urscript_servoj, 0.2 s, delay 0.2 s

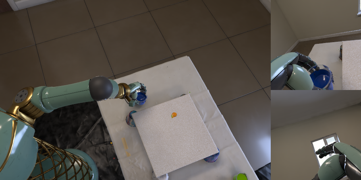R joints 144 87 39 133 24 -17 -47, 338 -93 484, -7 98 -18, 90 14 42, 81, tips 13 -10 103, 18 89 104, 3 89 105. L joints 114 25 -33 112 -2 38 68, 335 460 164, 40 -3 -91, -8 -100 0, 43, tips 13 -9 104, 18 -66 105, 4 -65 105. Torso joints 765. Camera 466 76 1112, -16 39 -91, 92 40 1
servoj([2.5137, 1.5258, 0.6727, 2.3256, 0.4249, -0.2977, -0.8192]) # right
rq_move(0) # right
set_thumb([0.013, -0.010, 0.103]) # right
set_index([0.018, 0.089, 0.104]) # right
set_middle([0.003, 0.089, 0.105]) # right
servoj([1.9907, 0.4277, -0.5791, 1.9570, -0.0431, 0.6666, 1.1907]) # left
rq_move(117) # left
set_thumb([0.013, -0.009, 0.104]) # left
set_index([0.018, -0.066, 0.105]) # left
set_middle([0.004, -0.065, 0.105]) # left
set_torso([0.765])

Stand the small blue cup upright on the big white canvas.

servoj([2.5183, 1.5282, 0.6723, 2.3289, 0.4172, -0.2948, -0.8099]) # right
servoj([1.9830, 0.3585, -0.4915, 1.8565, -0.1537, 0.6238, 1.1392]) # left
rq_move(165) # left
set_thumb([0.013, -0.020, 0.104]) # left
set_index([0.018, -0.058, 0.104]) # left
set_middle([0.004, -0.061, 0.105]) # left
